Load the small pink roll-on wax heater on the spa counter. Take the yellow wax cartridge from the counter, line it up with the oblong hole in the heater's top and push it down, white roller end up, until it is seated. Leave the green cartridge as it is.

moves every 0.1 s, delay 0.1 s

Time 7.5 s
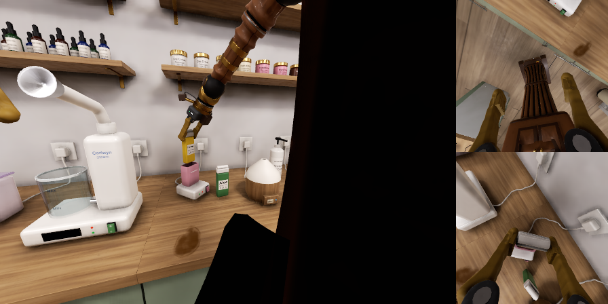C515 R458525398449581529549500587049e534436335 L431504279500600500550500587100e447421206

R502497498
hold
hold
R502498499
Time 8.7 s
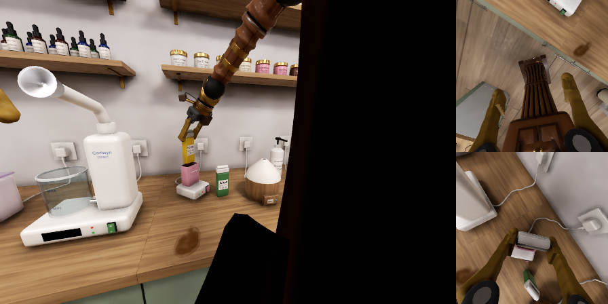C515 R458526398449581529550500587049e534436335 L431504279500600500550500587100e447422206

R503518498
R502525498
R502530498
R503534499
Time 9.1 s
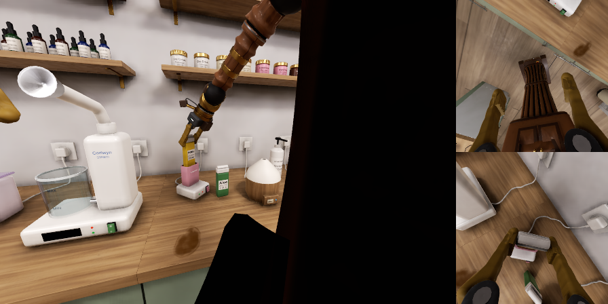C515 R458533397449581529550501587049e533441338 L431504279500600500550500587100e447421206

R503535499
R503531499
R504527499
R504519499
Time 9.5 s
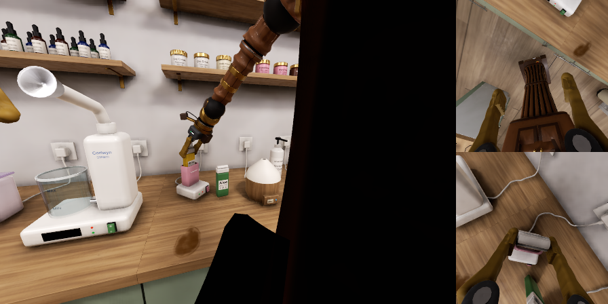C515 R458544397449581529550501587049e532448341 L431504279500600500550500587100e447421206

R504513499
hold
R504505499
hold
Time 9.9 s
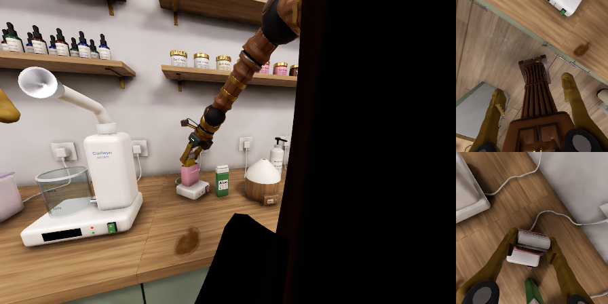C515 R458547398448580529550500587049e532450343 L431504279500600500550500587100e447422206

hold
hold
hold
R504502499
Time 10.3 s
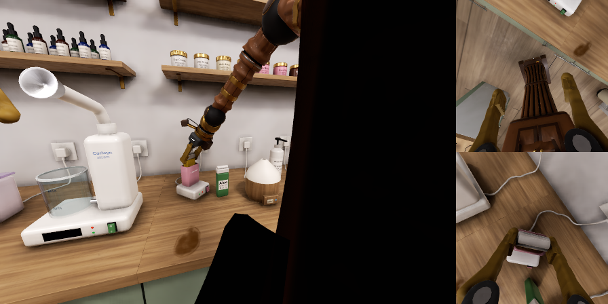C515 R458547398448580529550501587049e532450343 L431504279500600500550500587100e447422206

R504500499500500499527
hold
hold
hold
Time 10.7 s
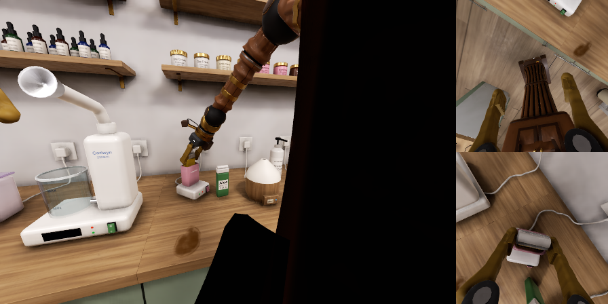C515 R459548397449581529550501587070e533450342 L431504279500600500550500587100e447421206

hold
R502497499
R503496499
R507490497
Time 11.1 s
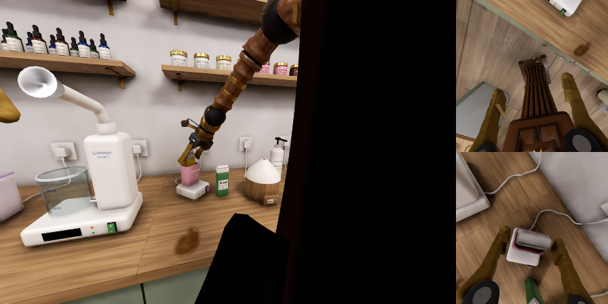C515 R459548397449581529550500587076e532450342 L431504279500600500550500587100e447421206

R512482494500500500500
R518469490
R523459488500500500524
R526450487
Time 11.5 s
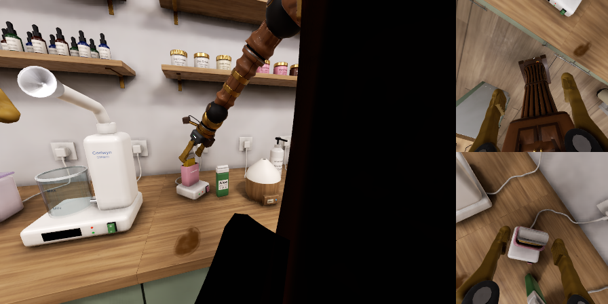C515 R462542396449581529550501587076e537443340 L431504279500600500550500587100e447422206

R526446488
R523450489
R518457490
R512472493
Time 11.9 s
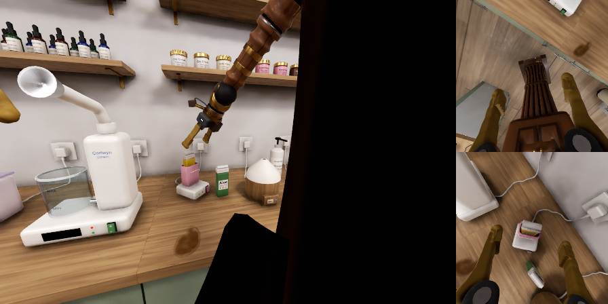C515 R469527392448580529549501587100e544432332 L431504279500600500550500587100e447422206

hold
R504493498
hold
hold
